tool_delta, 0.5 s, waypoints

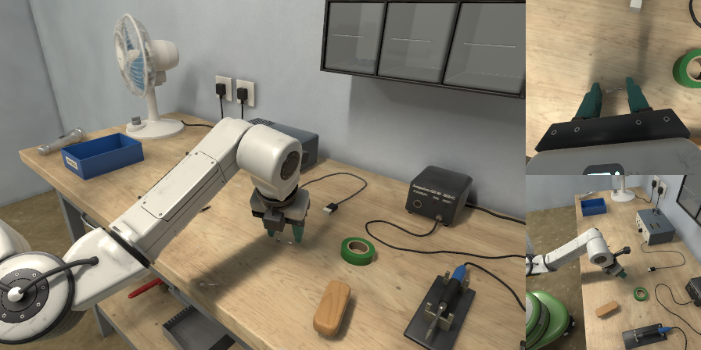R 46 403 556, 15 90 41, 94 0 -35, 45. Camera 1312, 0 45 89, 100 0 0

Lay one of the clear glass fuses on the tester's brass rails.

R498499511500500500500
